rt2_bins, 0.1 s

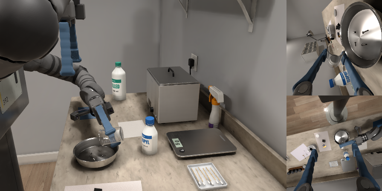R 319 -118 346, 0 0 -100, 0 100 0, 124. L 415 -62 90, 30 -92 -25, 24 33 -91, 46. Camera 433 -803 511, 10 93 -36, 99 -11 0

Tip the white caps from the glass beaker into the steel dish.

0 128 128 128 128 128 128 0 127 128 128 128 123 127 180
